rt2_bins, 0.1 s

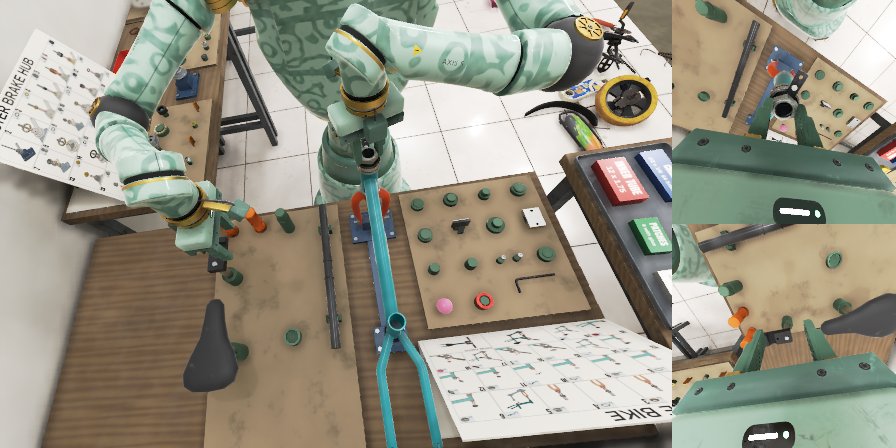R 495 -289 273, 0 0 -100, 100 1 0, 54. L 382 2 323, 0 0 -100, -29 96 0, 31. Base. Camera 746 -36 787, -44 -7 -90, 10 99 -13

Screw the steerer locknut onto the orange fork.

0 128 128 128 128 128 128 130 129 128 128 128 128 88 255 128 128 128
